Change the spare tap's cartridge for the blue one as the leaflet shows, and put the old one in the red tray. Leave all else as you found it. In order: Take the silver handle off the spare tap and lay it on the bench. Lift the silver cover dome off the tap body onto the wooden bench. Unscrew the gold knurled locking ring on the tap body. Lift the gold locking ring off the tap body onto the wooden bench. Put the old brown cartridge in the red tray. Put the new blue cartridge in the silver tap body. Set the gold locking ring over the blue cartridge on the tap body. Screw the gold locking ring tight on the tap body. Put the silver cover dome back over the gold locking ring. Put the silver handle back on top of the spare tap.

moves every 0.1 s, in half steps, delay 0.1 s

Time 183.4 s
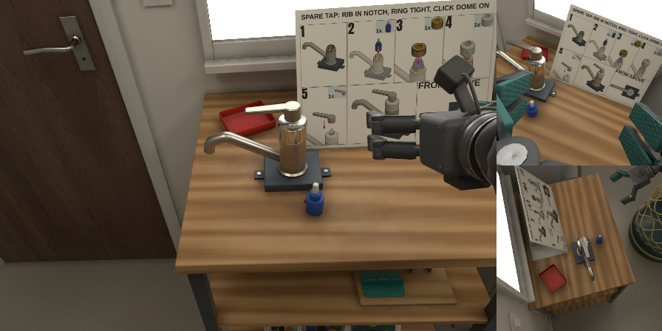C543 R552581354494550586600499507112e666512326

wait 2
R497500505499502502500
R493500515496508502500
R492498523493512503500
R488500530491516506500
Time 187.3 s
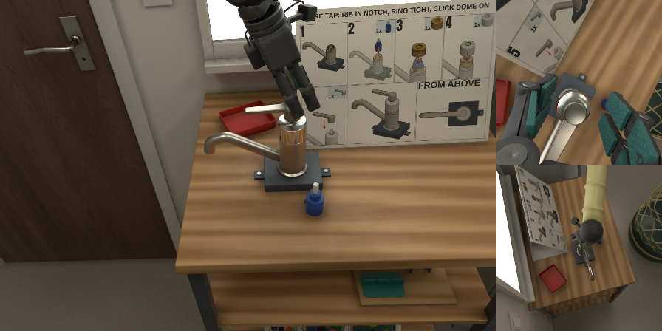C543 R518602405533594506520499402058e606531351

R498512499
R500504500
hold
R501498498500500500460
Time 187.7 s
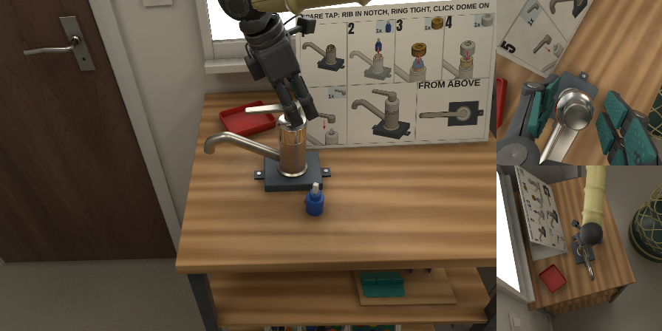C543 R517606405533594506520499402058e606533351

R501500498500500500460
R500500500500500500460
R500500500500500500460
hold
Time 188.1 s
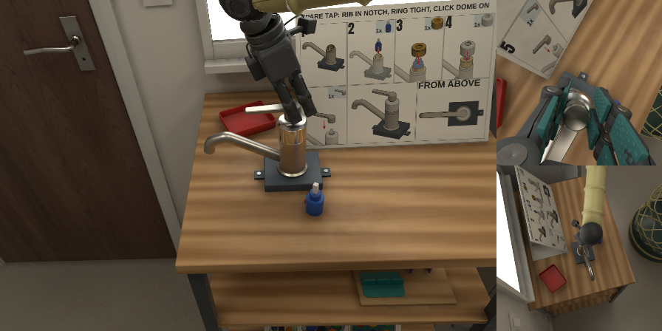C543 R518606405533594506520499402030e606533351

hold
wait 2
R498474499
R504448498499498502500
R522432488500488504500
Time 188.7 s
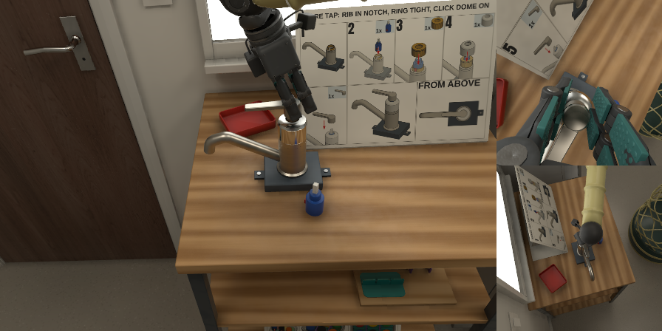C543 R518602405533594506520499402030e606532351

R545436479500476504500
R566480471500454507500
R579530465499434509500
R582556465500422507500e647528504
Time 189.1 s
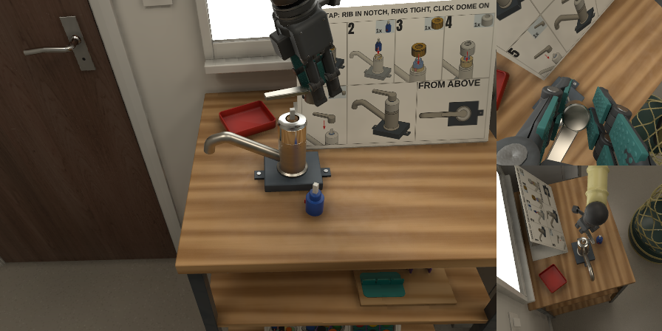C543 R529595399526595515546501411030e621525348

R579562465503420507500
R578564464508420503500
R578562464511418498500
R578562464513420494500
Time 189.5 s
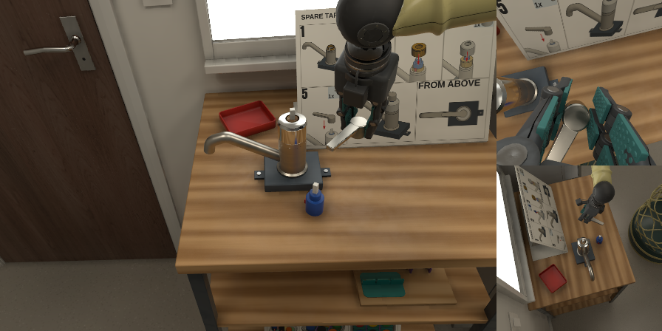C543 R547609392509595531589506455030e653532348

R578564464517422492500
R578562464521426490500
R575562465522434488500e612562467
R559570471516452489500e586562477
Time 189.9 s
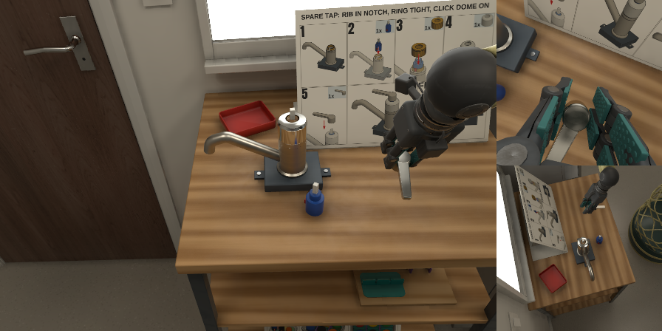C543 R564623384493588547599501513030e681543342

R545576479510472492500
R524562489503486495500
R506538494
R499518497
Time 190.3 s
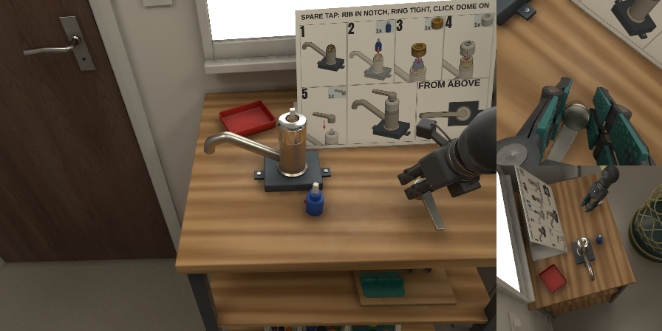C543 R573637381487585551594495532030e694554338

hold
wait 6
R498498499
hold
hold
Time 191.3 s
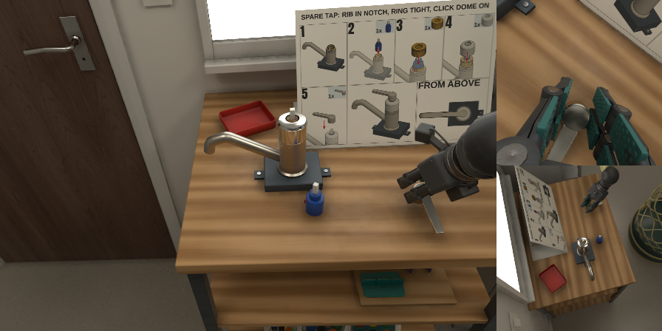C543 R572639381488585550595495532030e694555339

hold
R498512499502500501500
R498522499
R501520498
R501514498501500498523
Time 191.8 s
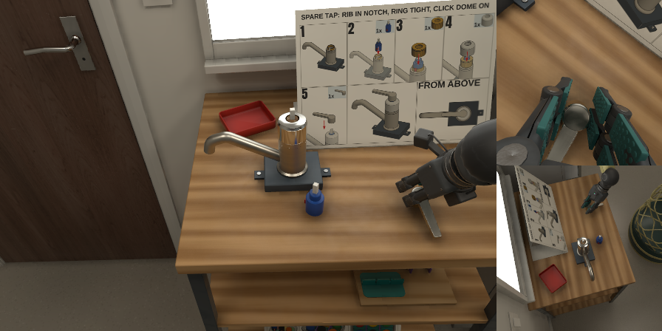C543 R572642381487585551595495532030e693556340

hold
R498502499
hold
hold
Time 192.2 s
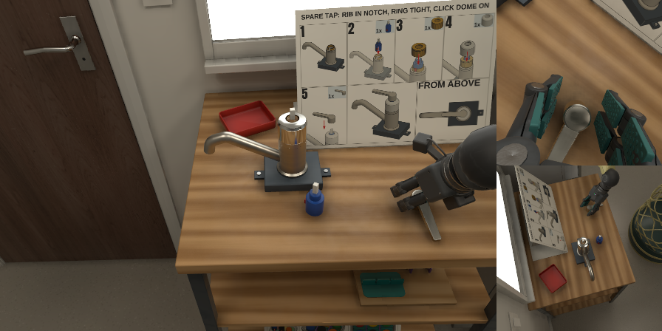C543 R572643380488585551595494532053e693556340

hold
R497472501
R493442503500500500526
R475424510499498502500
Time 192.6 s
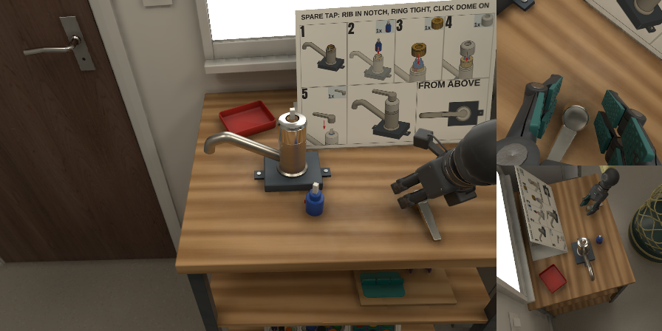C543 R572639381488585551595494532053e693555340

R452424519497496501500
R433436530497492498500e446462518
R421448535494490498500e433468526
R417454537493490500500e429472528
